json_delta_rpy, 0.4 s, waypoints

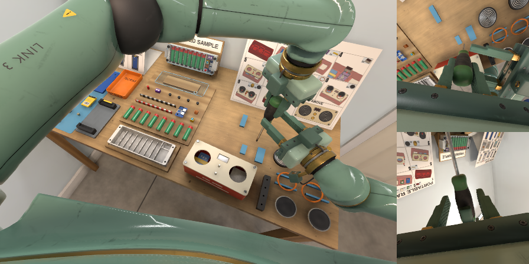R 425 -135 238, 79 61 -9, -61 79 1, 50. L 441 -123 265, 1 1 -100, -80 -60 -1, 29. Base. Camera 110 12 638, 52 9 -85, 17 -99 0

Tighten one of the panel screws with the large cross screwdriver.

{"right": {"position": {"x": -61.9, "y": -46.8, "z": 4.5}, "rotation": {"roll": 0.1, "pitch": 0.1, "yaw": 0.0}}, "left": {"position": {"x": -19.2, "y": 3.2, "z": 0.3}, "rotation": {"roll": 0.0, "pitch": 0.0, "yaw": 3.0}, "grip": 0.18}}
